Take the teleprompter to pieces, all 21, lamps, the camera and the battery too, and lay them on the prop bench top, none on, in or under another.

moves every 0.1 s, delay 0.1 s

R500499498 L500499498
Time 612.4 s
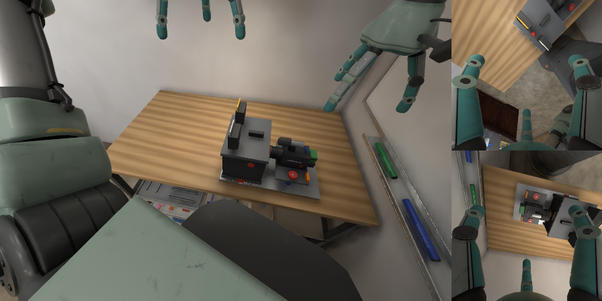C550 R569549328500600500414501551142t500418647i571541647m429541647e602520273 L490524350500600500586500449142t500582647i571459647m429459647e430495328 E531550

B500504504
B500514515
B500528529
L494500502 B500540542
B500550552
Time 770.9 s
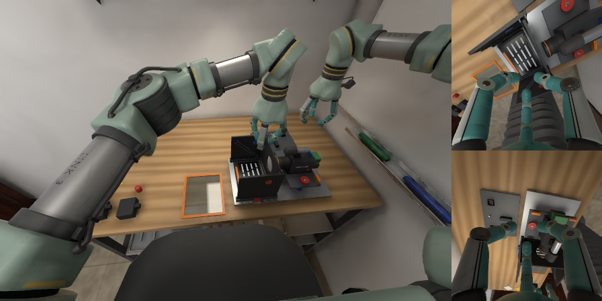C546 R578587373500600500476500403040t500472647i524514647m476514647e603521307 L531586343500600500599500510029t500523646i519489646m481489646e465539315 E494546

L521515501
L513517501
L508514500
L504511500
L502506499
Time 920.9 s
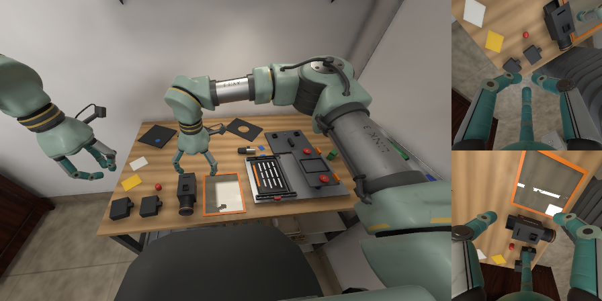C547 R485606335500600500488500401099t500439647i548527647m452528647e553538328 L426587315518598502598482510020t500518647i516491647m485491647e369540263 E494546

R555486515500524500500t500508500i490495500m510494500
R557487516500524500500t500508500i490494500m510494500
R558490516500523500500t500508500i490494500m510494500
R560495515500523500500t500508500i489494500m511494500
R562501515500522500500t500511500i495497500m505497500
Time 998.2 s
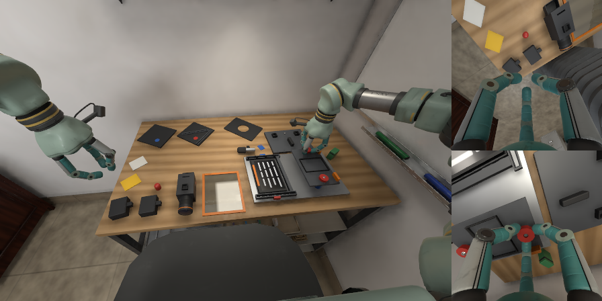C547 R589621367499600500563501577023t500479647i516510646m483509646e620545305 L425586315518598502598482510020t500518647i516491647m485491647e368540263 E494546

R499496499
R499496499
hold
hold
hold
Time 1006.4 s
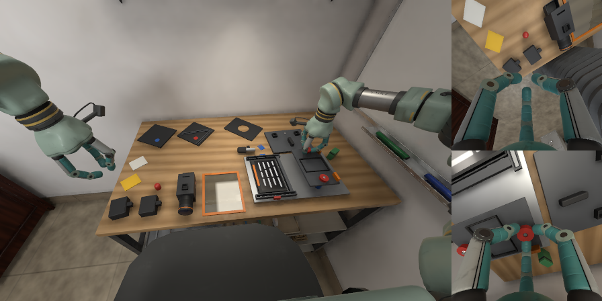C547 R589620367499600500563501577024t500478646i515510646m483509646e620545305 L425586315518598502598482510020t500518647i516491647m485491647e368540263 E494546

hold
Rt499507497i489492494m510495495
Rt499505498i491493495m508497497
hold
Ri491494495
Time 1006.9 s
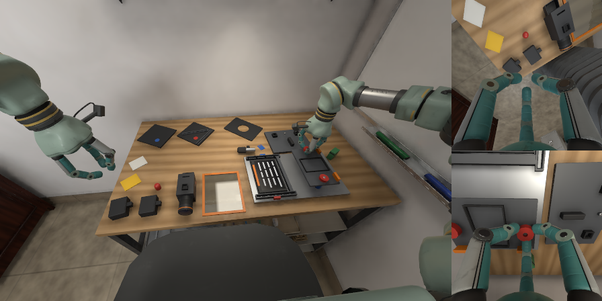C547 R589620367500600500540501592024t500478646i516510647m484509646e620544305 L425586315518598502598482510020t500518647i516491647m485491647e368540263 E494546

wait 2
R500498498t499507498i490494495m509496496
Rt499507498
R500497498t499507498
R500496498t499507497i490493495
Rt499507497m509495496
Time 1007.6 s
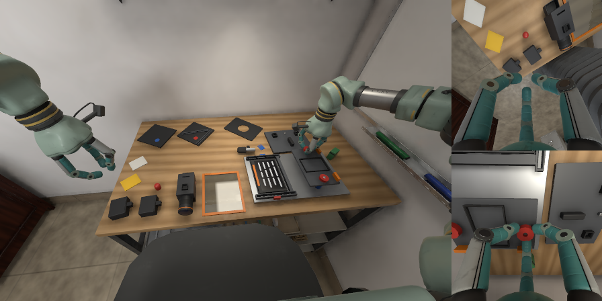C547 R589620367500600499540501592024t500478646i516510646m484509646e620544305 L425586315518598502598482510020t500518647i516491647m485491647e368540263 E494546

R500495498
R500495498
R500494499
R500494499
R500494499
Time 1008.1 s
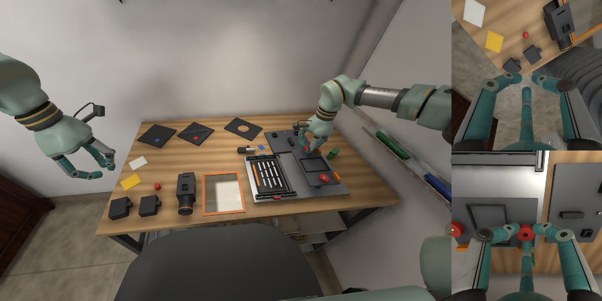C547 R589619367500600499540501592024t500478646i516510647m484509646e620543305 L425586315518598502598482510020t500518647i516491647m485491647e368540263 E494546

R499495499
R499495499
R499495499
R500494499
R500495499
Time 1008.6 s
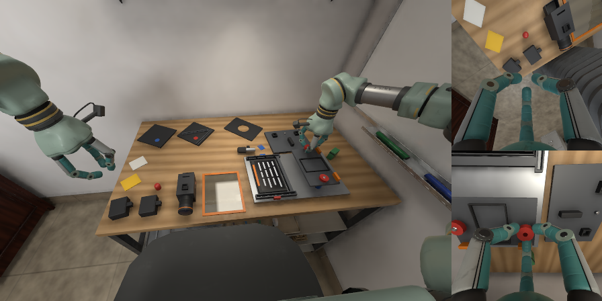C547 R589617367500600499540501592024t500478646i516510647m484509646e620542305 L425586315518598502598482510020t500518647i516491647m485491647e368540263 E494546

R500495499
R500496499
R500496499
R500496499
hold
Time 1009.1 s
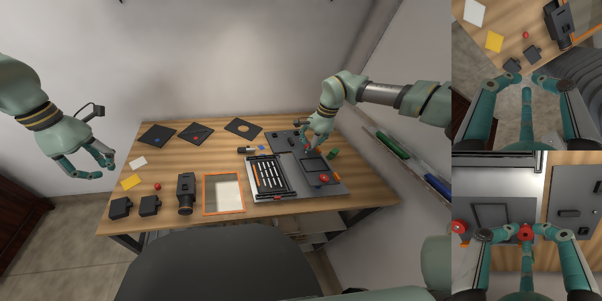C547 R589616367500600499540501592024t500478646i516510647m484509646e620542305 L425586315518598502598482510020t500518647i516491647m485491647e368540263 E494546

hold
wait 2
R501499498500501500500
R503498497500503500500
R507497495500508500500
R511495493500512500500
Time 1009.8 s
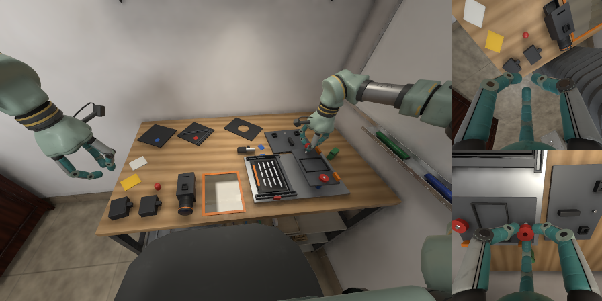C547 R589615367500600499541501591024t500478646i516510647m484509646e620541304 L425586315518598502598482510020t500518647i516491647m485491647e368540263 E494546

R515494492500516500500
R517493491500520500500
R519494490500522500500
R519495489500523500500
R520495488500523500500
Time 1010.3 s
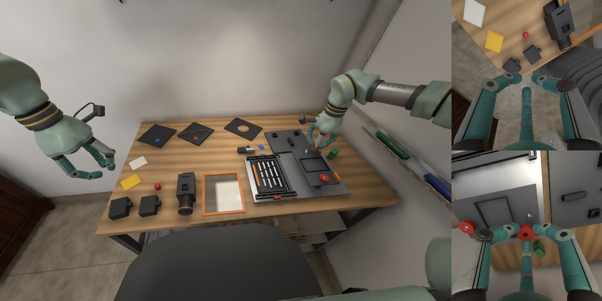C547 R594614364499600499559501581024t500478646i516510647m484509646e624541301 L425586315518598502598482510020t500518647i516491647m485491647e368540263 E494546

R520495488500523500500t499507497i490495495m508495496
R521496488500523500500
R521497487500524500500
R522499487500524499500
R522501486500524499500
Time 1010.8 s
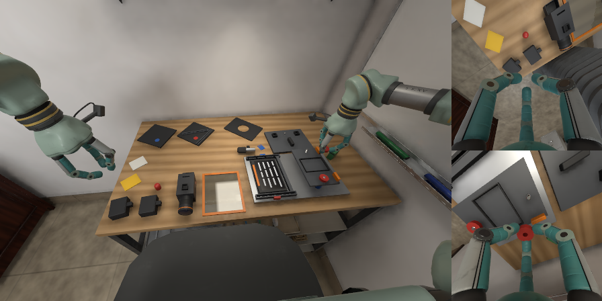C547 R602613360499600500581501558024t500478646i516510646m484509646e629542295 L425586315518598502598482510020t500518647i516491647m485491647e368540263 E494546

R522502486500524500500
R522503486500524500500e510502487
R522503487500523500500
R523503487500523500500
R523503487500523500500
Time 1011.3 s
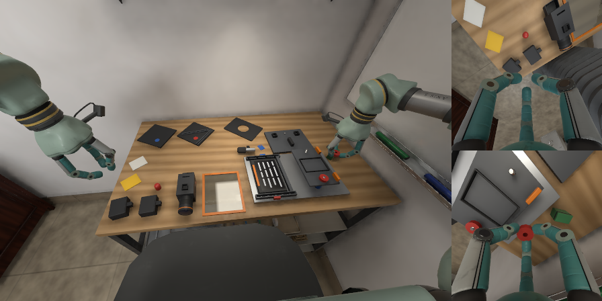C547 R611614355499600500596501529024t500478646i516510646m484509646e634543289 L425586315518598502598482510020t500518647i516491647m485491647e368540263 E494546

R523503486500524500500
R523502487500524500500
R522502487500524500500
R522502487500523499500
R520503487500523499500
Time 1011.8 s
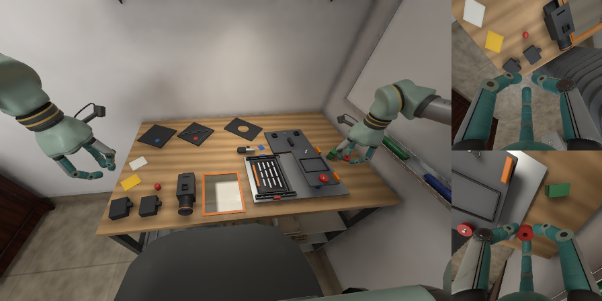C547 R620616350499600500600501498024t500478646i516510646m484509646e638546283 L425586315518598502598482510020t500518647i516491647m485491647e368540263 E494546

R518506488500521499500
R515510490500519500500
R511517492500515500500
R507524493500512500500
R503529495500509500500
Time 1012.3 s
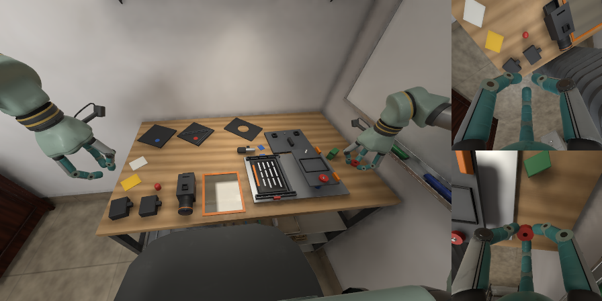C547 R627619346500600500596500471024t500478646i516510646m484509646e641548278 L425586315518598502598482510020t500518647i516491647m485491647e368540263 E494546

R501531496500507500500
R500530497501506500500
R499527499501505500500
R499521499t499507497i490493495m508495497
R499515499500502500500
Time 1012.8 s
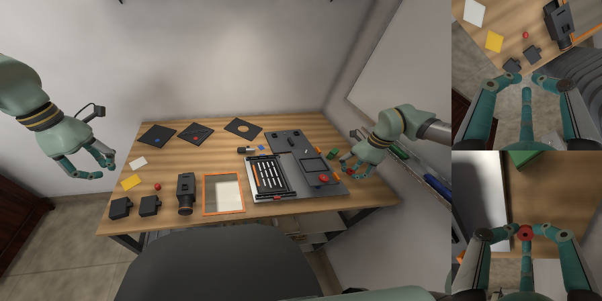C547 R628631345500600500592500461024t500478646i516510646m484509646e641552278 L425586315518598502598482510020t500518647i516491647m485491647e368540263 E494546

R499508499
hold
hold
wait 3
R501499499
hold
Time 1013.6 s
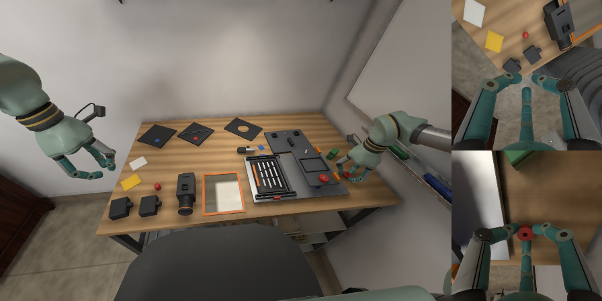C547 R628635345500600500591500459024t500477646i516510646m484509647e640554279 L425586315518598502598482510020t500518647i516491647m485491647e368540263 E494546

R501500500
R500501500
R500501500
R500501499
R500501499
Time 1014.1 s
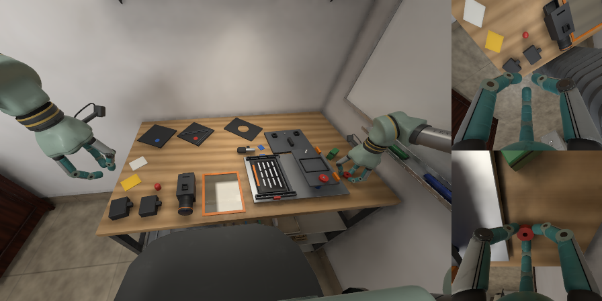C547 R628636345500600500591500459024t500477646i516510646m484509647e640554280 L425586315518598502598482510020t500518647i516491647m485491647e368540263 E494546

R500502498
R500502499
R500502499
R500502500
R500502500
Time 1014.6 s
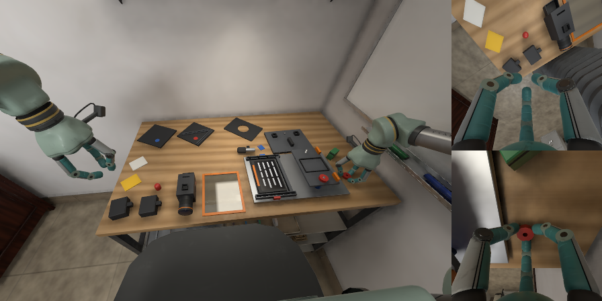C547 R628637345500600500591500459024t500477646i516510646m484509647e640554280 L425586315518598502598482510020t500518647i516491647m485491647e368540263 E494546

R500498499
Rt499508497i489493494m510495495
Rt499508497
Rt499508497
Rt499509497
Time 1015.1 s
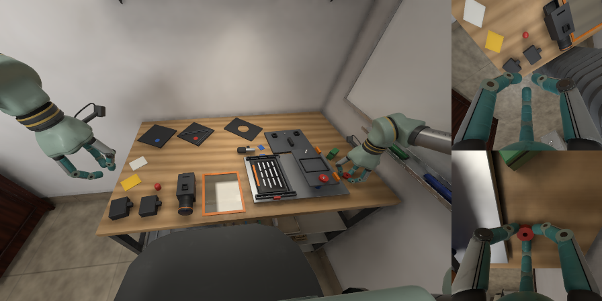C547 R628637345500600500591500459024t500477646i516509646m484509646e640554280 L425586316518598502598482510020t500518647i516491647m485491647e368540263 E494546

hold
Rt499508497i490494495m508495496
Rt500503499i496497498m504498499
Rt500499500i501500500m499500500
Rt500498500i501501500m499501500
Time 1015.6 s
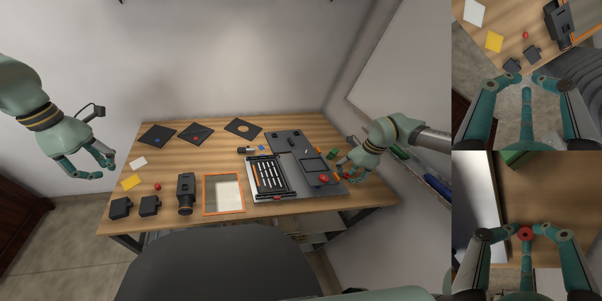C547 R628637345500600500591500459025t500477646i517510647m484509647e640554280 L425586315518598502598482510020t500518647i516491647m485491647e368540263 E494546

R499499499t500497500i502501500m498501500
Rt500496500i503502500m497502500
Rt500494500i508504500m492505500
Rt500497500i507504500
hold
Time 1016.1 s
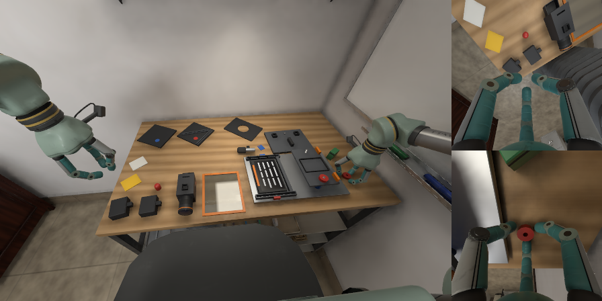C547 R628637345500600500591500459038t500471646i522513647m478513647e640554280 L425586315518598502598482510020t500518647i516491647m485491647e368540263 E494546

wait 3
Rm499500500
hold
hold
R500493499
R501486499
R500474499500502500500
R497462497500504500500
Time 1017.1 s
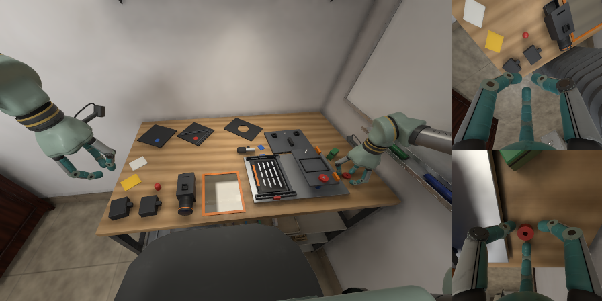C547 R628636345500600500591500459043t500470646i526515647m474515647e640554280 L425586315518598502598482510020t500518647i516491647m485491647e368540263 E494546

R491451495501508500500
R485445493500512500500
R480449491500517500500
R478458491500520500500
R478471490500522500500
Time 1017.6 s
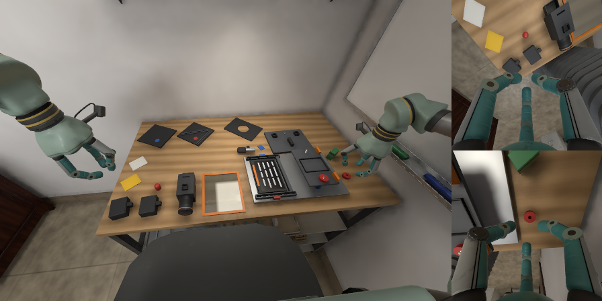C547 R625619344499600501586501449044t500471646i526515647m474515647e642549276 L425586315518598502598482510020t500518647i516491647m485491647e368540263 E494546

R479482491500524500500
R481490491499525500500
R481495492499525500500
R481497492500525500500
R481497492500524500500
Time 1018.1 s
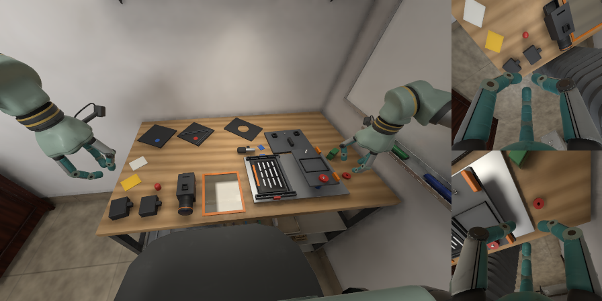C547 R617612341500600501566501425044t500471646i526515647m474515647e642548275 L425586315518598502598482510020t500518647i516491647m485491647e368540263 E494546

R482497491500524500500
R482497491500525501500
R482499491500525500500
R482499492500525500500
R482499492500525500500
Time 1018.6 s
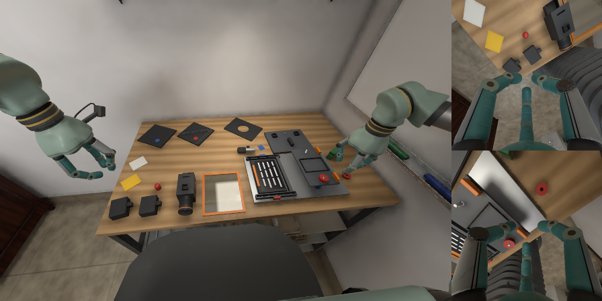C547 R610611338500600501538501407044t500471646i526515647m474515647e642549275 L425586315518598502598482510020t500518647i516491647m485491647e368540263 E494546

R483499492500525500500e498498504
R482498491500525501500
R482497491500525500500
R482497491500525500500
R482498492500524500500
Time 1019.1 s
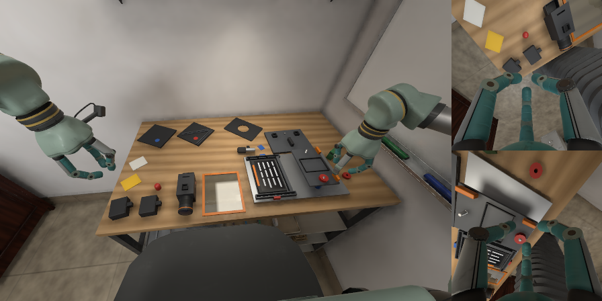C547 R603611335500600501505501400044t500471646i526515647m474515647e642548276 L425586315518598502598482510020t500518647i516491647m485491647e368540263 E494546

R481501493500524500500
R480503494500524501500
R481506495500522500500
R483508495500520500500
R486507497500515500500
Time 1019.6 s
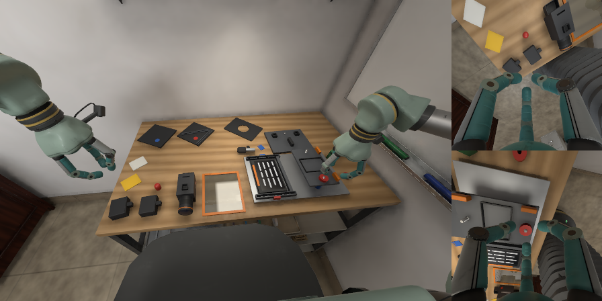C547 R596612332500600501473501404044t500471646i526515647m474515647e641549278 L425586315518598502598482510020t500518647i516491647m485491647e368540263 E494546

R490505498500511500500
hold
hold
hold
hold
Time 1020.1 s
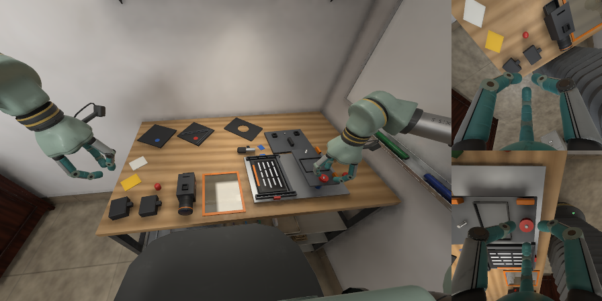C547 R592614332501600500459501409044t500471646i526515647m474515647e640550281 L425586315518598502598482510020t500518647i516491647m485491647e368540263 E494546

hold
R500499499
R500501499
R500503499
R500505499
R500507499
R500508499
R500508500
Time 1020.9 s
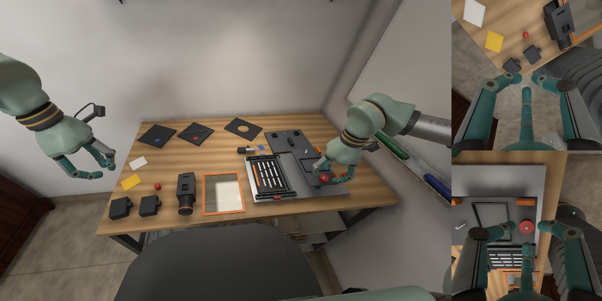C547 R592616332501600500459501409044t500471646i526515647m474515647e640551281 L425586315518598502598482510020t500518647i516491647m485491647e368540263 E494546

R500507500
R500506500
R500506499
R500506499
R500506499
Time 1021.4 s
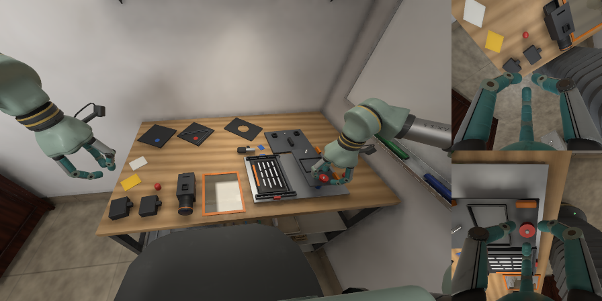C547 R592619332501600500459501409044t500471646i526515647m474515647e639552281 L425586315518598502598482510020t500518647i516491647m485491647e368540263 E494546

R500505499
R500504499
hold
hold
hold
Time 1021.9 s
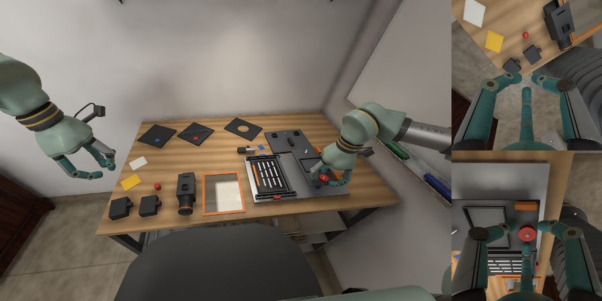C547 R592622332501600500459501409044t500471646i526515647m474515647e639553281 L425586315518598502598482510020t500518647i516491647m485491647e368540263 E494546

R500499499
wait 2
Rt500505500i496497500m505498500
hold
Rt500505500i496498500m505497500
Rt500505500i495498500m505497500
Rt500505500i495498500m505497500
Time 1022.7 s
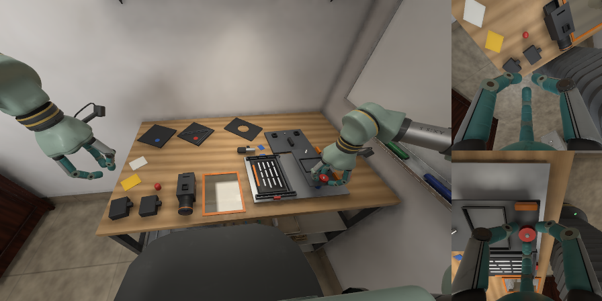C547 R592622332501600500459501409034t500475646i522512647m478513647e639553281 L425586315518598502598482510020t500518647i516491647m485491647e368540263 E494546

Rt500505500i495497500m505497500
Rt500505500i495497500m501500500
Rt500502499i497498498m504498498
Rt500506497i491495495m510494495
Rt500511495i485491492m516491492
hold
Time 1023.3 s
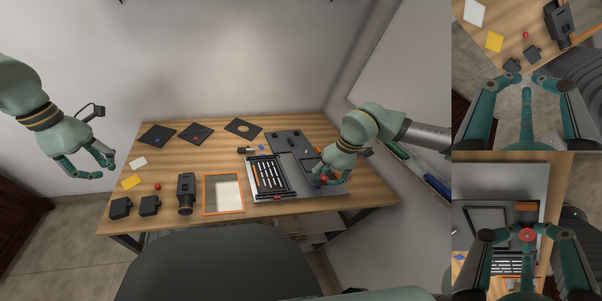C547 R592622332501600500459500409025t500481646i518511647m482511647e639553281 L425586315518598502598482510020t500518647i516491647m485491647e368540263 E494546

Rt500510495
Rt500510495
Ri485491492m515492492
Rt500511495m516491492
hold
Ri484491492
Rm517491491
R500498499500490500500
R500499499500468500500
R500499499501446500500e499493502
R500498499501431500500i485489491m518493491 Le501500502
R499498499501425500500i488487492e498491503
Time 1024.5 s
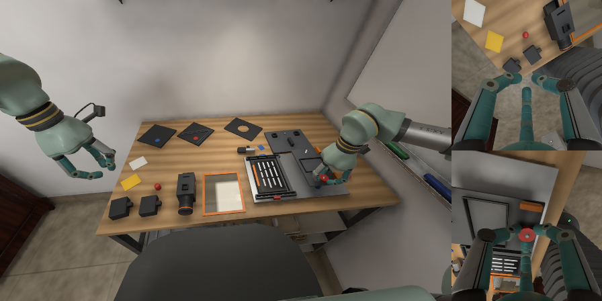C547 R592622332500600500482500402023t500481646i515513646m481508646e639552281 L425586315518598502598482510020t500518647i516491647m485491647e368540263 E494546

R499498500500423500500i490485492m520496491
R499498500500422500500
R499499500500422500500
R500499499500422500500
R500498500500422500500
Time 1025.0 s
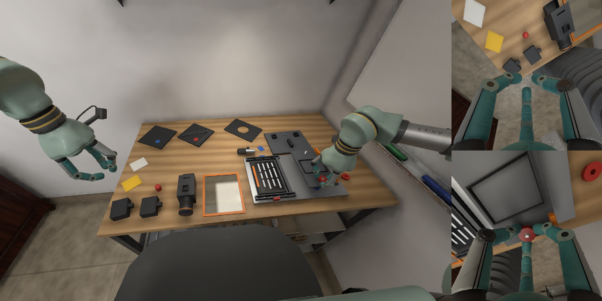C547 R592624332499600500574501433023t500481646i517510646m483510646e639551282 L425588315518598502598482510020t500518647i516491647m485491647e368541263 E494546

R500498500500422500500
R500498501501422500500i485489492m516492492e498491502
R500498501501422500500
R500498500501423500500
R500498500500423500500
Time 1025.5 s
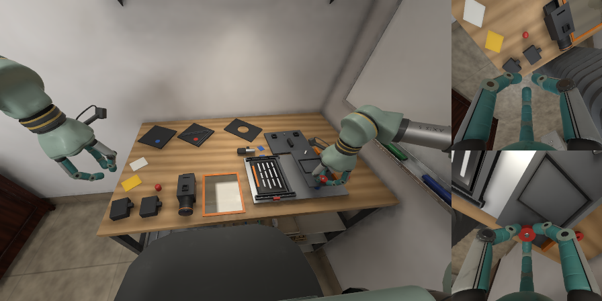C547 R592623333499600500595501530023t500481646i517510646m483510646e639548282 L425588316518598502598482510020t500518647i516491647m485491647e368541263 E494546

R499499500500423500500
R499499500500433500500
R499499500500454500500
hold
hold
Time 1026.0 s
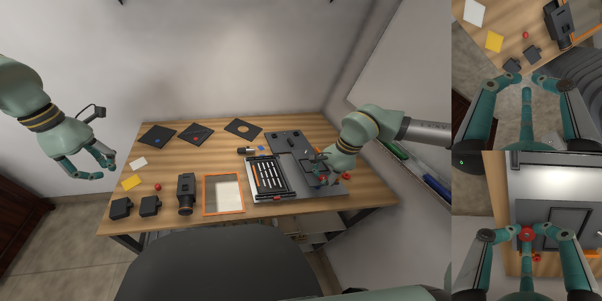C547 R592623333500600499533501595023t500481646i517510646m483510646e638546282 L425587316518598502598482510020t500518647i516491647m485491647e368540263 E494546

hold
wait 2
R499498499t500507497i492494496m509496496
Rt500501500i499499500m501500500
Rt500499500i501501500m499501500
R500498499500504500500t500498500i502501500m498501500
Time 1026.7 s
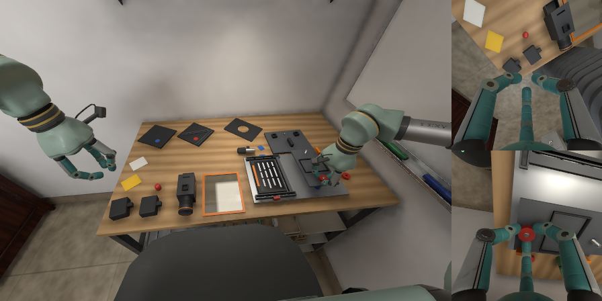C547 R592623333500600499524501597025t500480647i518510647m482510647e638546282 L425587316518598502598482510020t500518647i516491647m485491647e368540263 E494546

R500498499500522500500t500497500i503501500m498502500
R500498499500544500500t500495500i505502500m496503500e499501501
R500498500500562500500i504502500
R500498500501571500500t500497500
R500498499500574500500i501501500
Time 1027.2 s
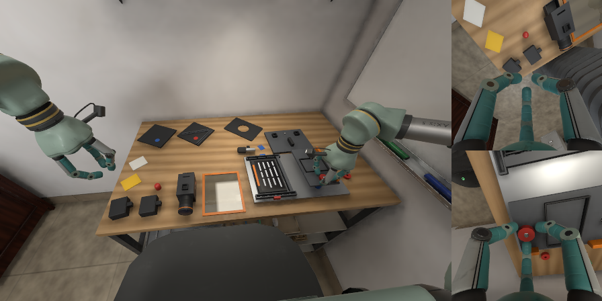C547 R592622333499600499563501577036t500474647i523513647m477513647e638545282 L425586315518598502598482510020t500518647i516491647m485491647e368540263 E494546

R500499498500575500500
R500499498500575500500
R500499499500576500500e500504501
R500499499500576500500
R500499499500576500500
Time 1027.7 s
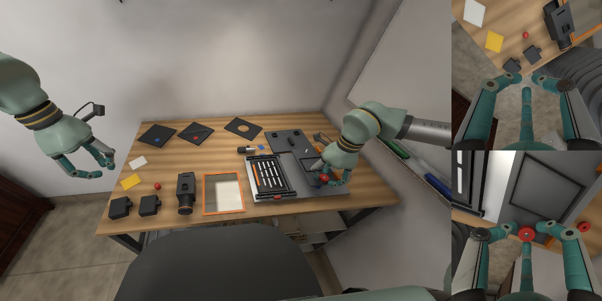C547 R593621333499600500599501488038t500473647i523513647m477514647e639548282 L425586315518598502598482510020t500518647i516491647m485491647e368539263 E494546

R500499499500575500500
R500498499500575500500
R500499498500575500500
R500499498500575500500e500504501
R500499498500575500500
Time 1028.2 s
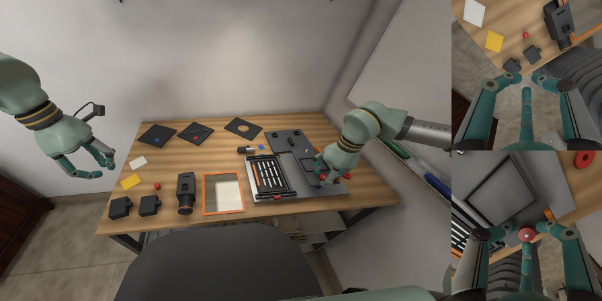C547 R593621332499600500543501410038t500473647i523513647m477514647e639550281 L425586315518598502598482510020t500518647i516491647m485491647e368539263 E494546

R500499498500576500500
R500499498500576500500
R500499499500576500500
R500498499500575500500
R500498499500575500500e499504502
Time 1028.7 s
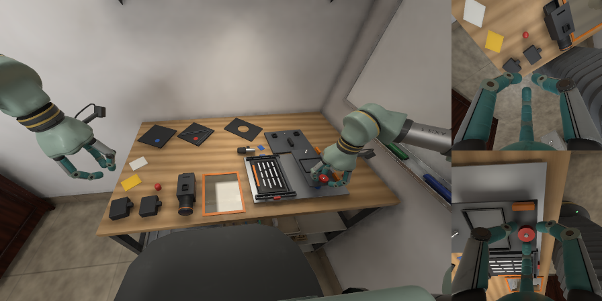C547 R592622332500600501447501415038t500473647i523513647m477514647e640553281 L425587315518598502598482510020t500518647i516491647m485491647e368540263 E494546

R500499499500575500500
R500499500500575500500
R500499500500576500500
R500498500500576500500
R500498499500576500500
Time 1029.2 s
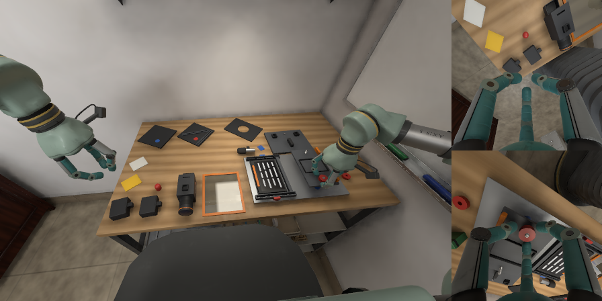C547 R592622332501600500400501500038t500473647i523513647m477514647e640555281 L425587315518598502598482510020t500518647i516491647m485491647e368540263 E494546

R500499499500571500500e499503502
R500499499500553500500
hold
hold
hold
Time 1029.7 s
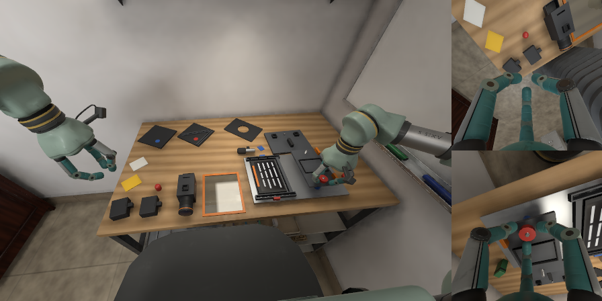C547 R592623333501600500427501568038t500473647i523513647m477514647e640557281 L425588315518598502598482510020t500518647i516491647m485491647e368540263 E494546

hold
hold
Rt500504500i496498500m504498500
Rt500505500m505497500
Rt500505500i496497500m505497500
Rt500505500i496497500m505497500
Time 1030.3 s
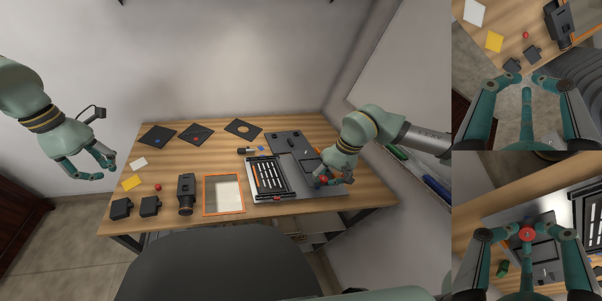C547 R592623333500600500428501569030t500477647i520512647m480512647e640557281 L425588315518598502598482510020t500518647i516491647m485491647e368540263 E494546

Rt500505500i499500500m505497500
Rt500501500m505497500
Rt500504498i494497497m505497497
Rt500507497i490494496m509495495
Rt500508496i489493495
Rt500507497i490494496
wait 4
R500498499500497500500
R500498499500478500500
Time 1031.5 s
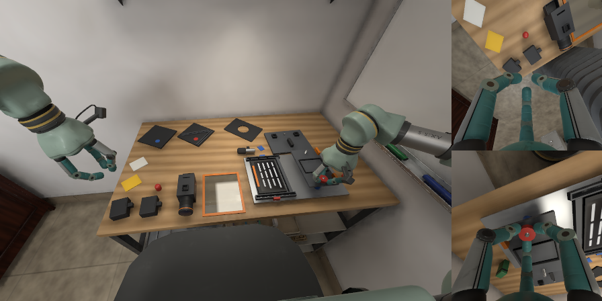C547 R592623333500600500428501569024t500480646i519511647m483510647e640557281 L425588315518598502598482510020t500518647i516491647m485491647e368540263 E494546

R500498498500456500500
R500498498500438500500
R500499498500429500500
R500499499500426500500i492494496m510495495
R500499499500425500500
